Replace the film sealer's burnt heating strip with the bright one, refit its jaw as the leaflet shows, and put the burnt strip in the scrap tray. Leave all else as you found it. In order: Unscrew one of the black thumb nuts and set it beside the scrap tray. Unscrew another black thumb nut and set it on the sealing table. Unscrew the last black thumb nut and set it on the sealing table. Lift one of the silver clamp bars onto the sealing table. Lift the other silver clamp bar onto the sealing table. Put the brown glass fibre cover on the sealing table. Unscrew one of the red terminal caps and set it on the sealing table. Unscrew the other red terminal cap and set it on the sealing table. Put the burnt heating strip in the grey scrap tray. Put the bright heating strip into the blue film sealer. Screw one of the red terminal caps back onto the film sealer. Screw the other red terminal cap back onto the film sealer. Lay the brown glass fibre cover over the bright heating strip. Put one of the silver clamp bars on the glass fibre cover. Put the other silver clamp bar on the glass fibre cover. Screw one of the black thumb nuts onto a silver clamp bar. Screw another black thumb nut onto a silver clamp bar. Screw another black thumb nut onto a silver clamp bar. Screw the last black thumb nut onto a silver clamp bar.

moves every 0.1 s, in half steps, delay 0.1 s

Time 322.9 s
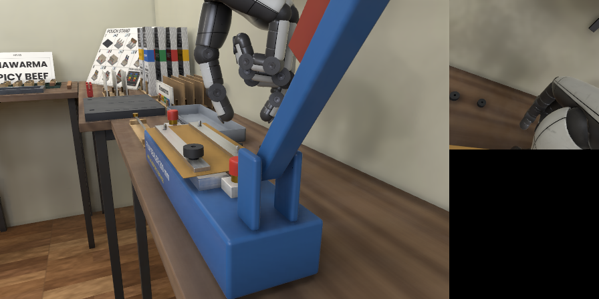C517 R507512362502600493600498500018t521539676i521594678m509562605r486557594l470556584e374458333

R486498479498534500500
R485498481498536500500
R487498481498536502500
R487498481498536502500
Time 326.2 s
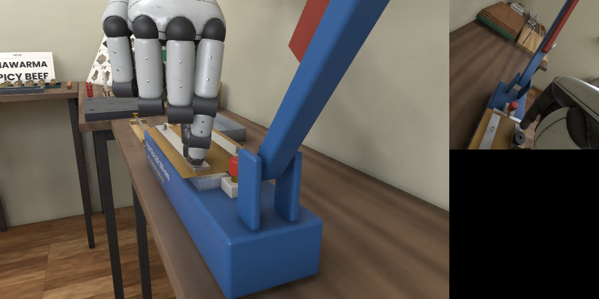C517 R494517341493600496523498403018t521539676i521594678m509562605r486557594l470556584e383459337

Rt500504500i500495500
hold
Rt500504500i500494500
Rt500503500i500494500
Rt500503500i501494500
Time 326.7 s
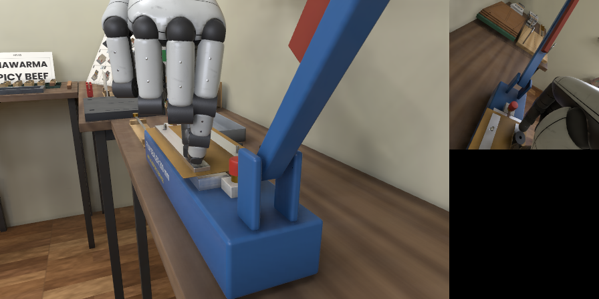C517 R494517341493600496523498403010t521543676i522588678m509562605r486557594l470556584e383459337

Rt500503500i500497500
Rt500504500i500499499
Rt500504500
R498500500500490500500t500503499i501492498m500500499r500500499
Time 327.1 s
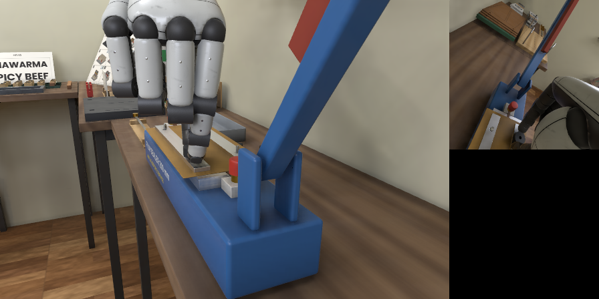C517 R494517341493600496523498403007t521546677i522587678m509562606r486557594l470556584e383459336

R498500498500472500500t501508497i502486496m500499495r500500496l500500497
R498500498502448500500t501513496i503482495l501500496
R498500498502424500500m500500495r500500496l501501496
R498498500500412498500m500500495r500500496l501501496
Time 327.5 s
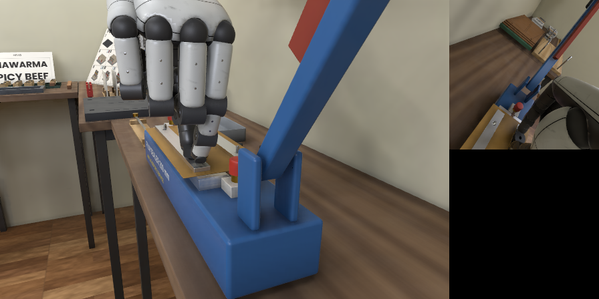C517 R494517341493600495543498410005t523547676i522585678m509562602r486557590l470556581e377458334

R496498499501410496500r500501496
R496500499503418496500m500500496r500501496l500501497
R496500499503428496500m500500496r500501496l500501497
R496500499503436496500
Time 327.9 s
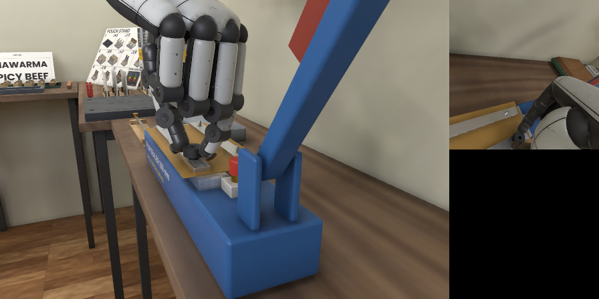C517 R492517341497600492592499460005t522547676i522584678m509562596r486558585l470558577e361459330

R496500499502442498500m500500496r500501496l500501497
R498500498502444498500
R498500498502446498500m500501497r499502498l500501498
R498500498502446498500
